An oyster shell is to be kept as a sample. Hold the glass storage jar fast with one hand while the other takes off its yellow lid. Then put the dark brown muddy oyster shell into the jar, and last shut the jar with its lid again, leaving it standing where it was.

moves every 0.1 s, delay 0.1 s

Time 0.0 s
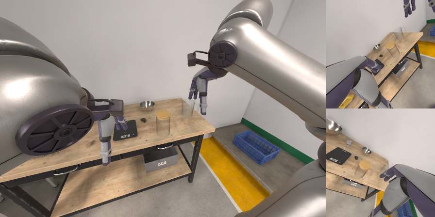C529 R536542343498600501495499600106t516488636i528615637m506616638r482616634 L466555307501600501503501400106t517512636i528385637m505384638r482384634

hold
L500504506500500497500
L501510516500499493500
L502517528501499489500
L503522537501499485500
L503525543501499483500
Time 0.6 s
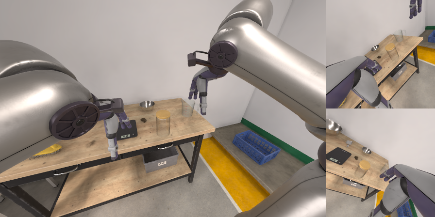C529 R536542343498600501495499600106t516488636i528615637m506616638r482616634 L467562318517599501504500400106t517512636i528385637m506384638r482384634

L504527546502499482500
L504527546502498481500
L503527546502498481500
L502528546503498482500
L502529547503497481500
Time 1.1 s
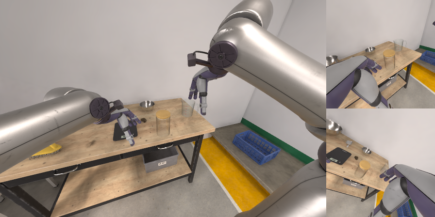C529 R536542343498600501495499600106t516488636i528615637m506616638r482616634 L471577343549587504506501400106t517512636i528385637m506384638r482384634

L502528546502497481500
L502528546502497482500
L502528546503497482500
L502528546503497481500
L502528546503497481500
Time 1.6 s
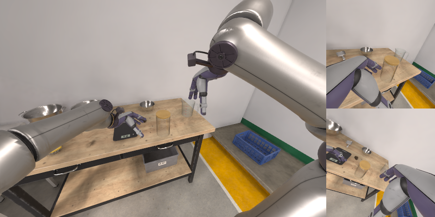C529 R536542343498600501495499600106t516488636i528615637m506616638r482616634 L473592368575566510512502401106t517512636i528385637m506384638r482384634

L502528547503496481500
L501528547503496481500
L501528547504496481500
L503527545503496483500
L507527541503496484500
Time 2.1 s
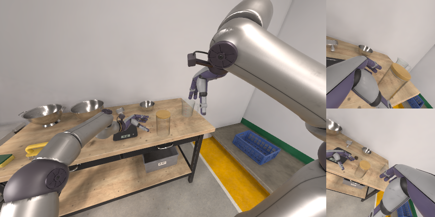C529 R536542343498600501495499600106t516488636i528615637m505616638r482616634 L475606393591537518519502402106t517512636i528385637m505384638r482384634

L513524530502497488500
L516518517
L514509507501499498500
L506503502
hold
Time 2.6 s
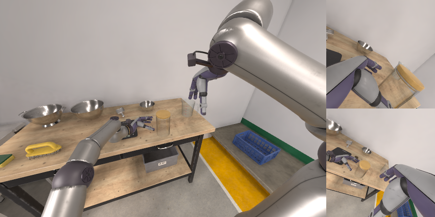C529 R536542343498600501495499600106t516488636i528615637m506616638r482616634 L481614402594527521522502402106t517512636i528385637m505384638r482384634

hold
hold
L509504503
L519508506
L525510507
L525509506
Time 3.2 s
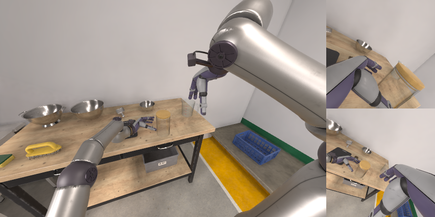C529 R536542343498600501495499600106t516488636i528615637m505616638r482616634 L487616404594527521521502402106t517512636i528385637m506384638r482384634

L525507505
L522506505
L517505504
L513504503
L507502502
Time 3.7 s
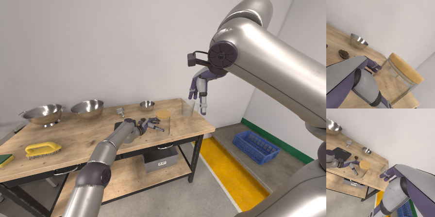C529 R536542343498600501495499600106t516488636i528615637m505616638r482616634 L498619407594527521522502402106t517512636i528385637m505384638r482384634

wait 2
L500500500
Lt500498501i500503501m500503500r500503500
Lt500495501i500505501m500505500r500505500
Lt500496501m500505500r500505500
Lt500493500i500499500m500505500r500505500
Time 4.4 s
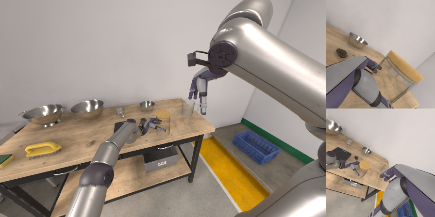C529 R536542343498600501495499600106t516488636i528615637m506616638r482616634 L499620407594527521522502402104t517509637i528388638m505388638r483388634

Li500498500m500505500r500505500
Lt500495500m500505500r500505500
Lt500499500i500501500m500501500
Lt500484502i499510502m500504500
Lt501468501i499518503m500509500
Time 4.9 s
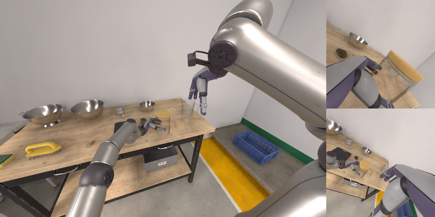C529 R536542343498600501495499600106t516488636i528615637m506616638r482616634 L499620407594527521522502402098t517504637i528388638m506391638r483394634

Lt502457498i498523503m500514500r500507501
hold
Lt502458497i498522503m500515500
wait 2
R496505508500499500500
R491510518500497500500
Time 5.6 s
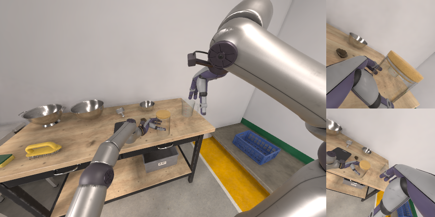C529 R536542344498600501495499600106t516488636i528615637m505616638r482616634 L499620407594527521522502402093t517501637i528391639m505393638r483395634

R487516527500495500500
R484520533500494500500
R482522537500493500500
R481522539501493500500
R481522540501493500500
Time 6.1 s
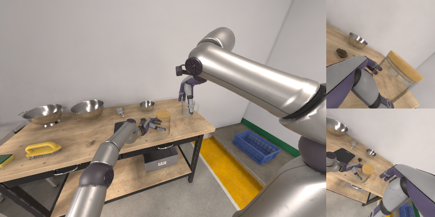C529 R527553362498600499483500599106t516488636i528615637m506616638r482616634 L499620407594527521522502402093t517501637i528391639m505393638r483395634

R481522539501493500500
R481523540501494501500
R481524539501494501500
R480524539501493500500
R480523540501493500500
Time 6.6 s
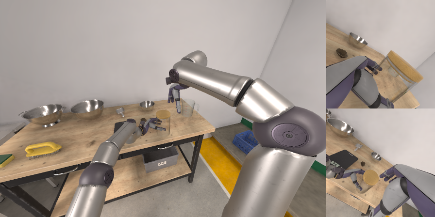C529 R517566384498600499471500596106t516488636i528615637m505616638r482616634 L499620407594527521522502402093t517501637i528391639m506393638r483395634

R481523540501493500500
R481522539501493500500
R481521537501494500500
R483520534501494500500
R488515526501495501500
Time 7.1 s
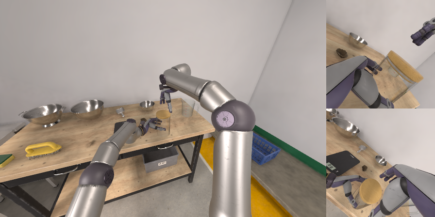C529 R507577404498600499459500591106t516488636i528615637m506616638r482616634 L499620407594527521522502402093t517501637i528391639m505393638r483395634

R492510518
R496505509501499500500
Lt501458497i499521503
Li499521503
Li499521503
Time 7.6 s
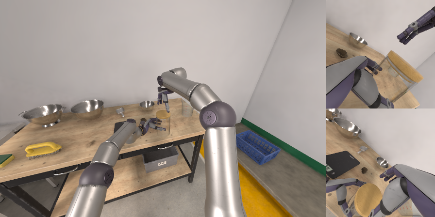C529 R505580409498600500456499590106t516488636i528615637m506616638r482616634 L499620407594526521522502402093t517501637i528391639m505393638r483395634

R500500500 Li499522503
Li499522503
Li499522503
Li499522503
R500501500 Li499522503
R498508498 Li499521503
R496515496 Li499521503
R496520496 Lt501458497i499522503r500506500
R497522497 Li499522503r500506500
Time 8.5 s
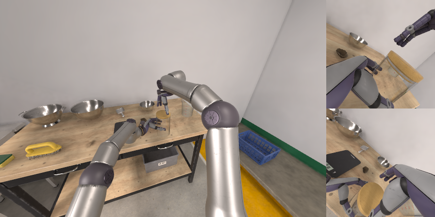C529 R503586408498600500456499590106t516488636i528615637m505616638r482616634 L499620407594526521522502402093t517501637i528391639m505392638r483395634

R498519499 Li499521503
R500515500 Li499521503r500507501
R500513500 Li499521503
R500510500 Li499521503
R500505500 Li499521503r500506500
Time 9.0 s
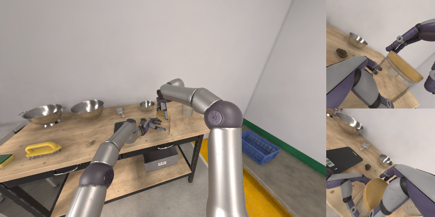C529 R503594408498600500456499590106t516488636i528615637m505616638r482616634 L499620407594526521522502402093t517501637i528391639m505393638r483395634

Li499521503r500506500
R500500500 Li499521503r500506500
Li499521503r500507501
Rt500502501i500497501m500497500r500497500 Li499521503r500507501
Rt500505501i500495501m500495500r500495500 Li499521503r500507501
Rt500504501m500495500 Li500521503r500506500
Rt500507500i500496500m500495500r500495500 Li500521503r500506500
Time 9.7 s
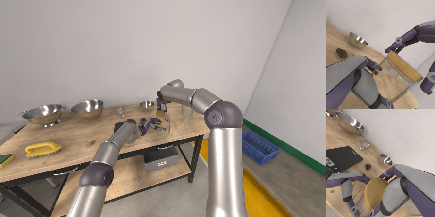C529 R503595408498600500456499590102t517492637i528610638m506611638r483611634 L499620407594526521522502402093t517501637i528391639m505393638r483395634

Ri500496500m500495500r500495500 Li500521503r500506500
Rt500505500i500496500m500495500r500495500 Li500521503r500507501
Rt500499500i500496500m500499500r500495500 Li500521503r500507501
Rt500509501i500498500m500498500r500496500 Li500521503r500507501
Rt500526501i499490501m500493500 Lt500458497i500521503r500506500
